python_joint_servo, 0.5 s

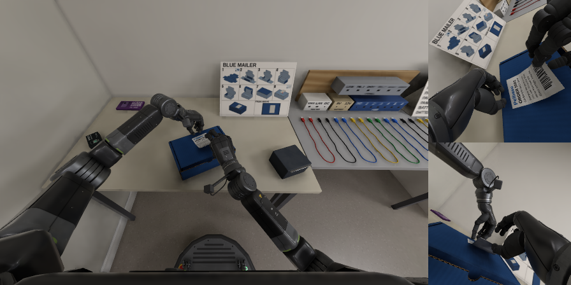R joints 6 13 -38 112 -48 -21 58, 476 15 948, 79 35 -50, 45 20 87, 26, tips 15 26 125, 24 67 125, 6 67 125, -10 41 66, -22 39 60. L joints 58 26 -54 79 62 -64 -9, 575 84 901, 1 -1 -100, -67 74 -1, 14, tips 14 -33 124, 21 -62 125, 4 -62 125, -13 -62 121, -28 -65 109. Torso joints 322. Base. Head 0 49. Camera 79 0 1409, 64 0 -76, 0 -100 0
right.servo_j([0.107, 0.221, -0.666, 1.956, -0.838, -0.360, 1.005])
right.gripper.move(0.026)
right.move_thumb(0.015, 0.026, 0.125)
right.move_index(0.024, 0.067, 0.125)
right.move_middle(0.006, 0.067, 0.125)
right.move_ring(-0.010, 0.041, 0.066)
right.move_little(-0.022, 0.039, 0.060)
left.servo_j([1.009, 0.453, -0.941, 1.376, 1.079, -1.115, -0.153])
left.gripper.move(0.014)
left.move_thumb(0.014, -0.033, 0.124)
left.move_index(0.021, -0.062, 0.125)
left.move_middle(0.004, -0.062, 0.125)
left.move_ring(-0.013, -0.062, 0.121)
left.move_little(-0.028, -0.065, 0.109)
torso.move(0.322)
base.move(0.000, 0.000, 0.000)
head.move(-0.002, 0.849)

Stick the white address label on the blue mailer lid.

right.servo_j([0.105, 0.221, -0.665, 1.957, -0.840, -0.358, 1.005])
right.move_thumb(0.014, 0.027, 0.125)
right.move_little(-0.021, 0.039, 0.060)
left.servo_j([0.999, 0.463, -0.948, 1.467, 1.042, -1.147, -0.073])
left.gripper.move(0.022)
left.move_thumb(0.012, -0.025, 0.126)
left.move_middle(0.004, -0.063, 0.126)
left.move_ring(-0.013, -0.063, 0.121)
head.move(0.000, 0.848)
